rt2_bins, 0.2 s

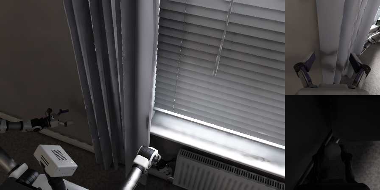R 664 -383 208, 25 -38 -89, -83 -56 1, 42. L 536 274 668, 74 -67 -7, -67 -74 -2, 96. Camera -379 -598 2021, 66 27 -70, 38 -92 1

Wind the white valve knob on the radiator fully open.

0 127 128 128 129 128 181 169 128 128 128 128 128 128 0
